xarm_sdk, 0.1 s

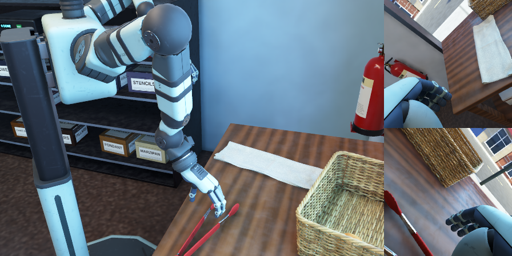R 244 -457 93, -1 0 -100, 54 -84 0, 74, tips 13 -4 105, 18 83 106, 4 83 105, -11 83 102. L 399 32 246, 0 0 -100, -91 42 0, 61, tips 12 -2 104, 18 -76 105, 3 -76 105, -10 -76 102. Camera -61 -1083 673, 36 81 -46, 91 -42 -4
right.set_servo_cartesian([244.3, -456.7, 93.2, -179.9, 0.3, 32.4])
right.set_gripper_position(779)
right.move_thumb(12.6, -3.9, 104.6)
right.move_index(17.8, 82.6, 105.6)
right.move_middle(3.5, 82.6, 105.3)
right.move_ring(-10.7, 83.0, 102.1)
left.set_servo_cartesian([398.8, 32.3, 245.9, 180.0, 0.0, -114.8])
left.set_gripper_position(645)
left.move_thumb(12.1, -2.4, 104.1)
left.move_index(17.9, -76.0, 105.1)
left.move_middle(3.0, -76.3, 105.3)
left.move_ring(-10.4, -76.5, 102.4)

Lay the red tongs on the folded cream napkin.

right.set_servo_cartesian([245.6, -456.2, 80.5, -179.9, 0.3, 32.4])
right.move_thumb(12.6, -3.9, 104.7)
right.move_middle(3.5, 82.1, 105.3)
right.move_ring(-10.6, 83.2, 102.1)
left.set_servo_cartesian([398.7, 32.3, 246.0, 180.0, -0.1, -114.8])
left.set_gripper_position(649)
left.move_thumb(12.2, -2.2, 104.1)
left.move_index(17.8, -76.2, 105.1)
left.move_middle(3.1, -76.5, 105.4)
left.move_ring(-10.3, -76.4, 102.3)
